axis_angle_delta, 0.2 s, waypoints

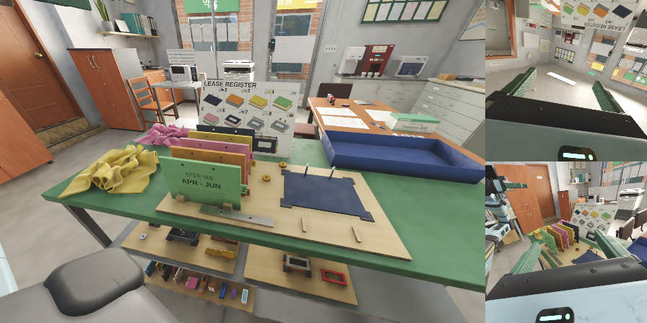R 468 -118 311, 30 95 -4, 95 -29 12, 104. L 379 387 438, 98 -18 -8, 18 98 2, 109. Base. Head 32 35. Camera 226 46 378, 70 43 -57, 53 -85 0

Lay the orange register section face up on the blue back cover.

right position: 0.8 1.7 -0.5; rotation: 0.79 -0.19 -0.58 6.9; gripper: 9.5
left position: -0.2 -1.5 -0.3; rotation: -0.53 0.25 -0.81 11.1; gripper: 9.4
base: 0.0 0.0 0.0
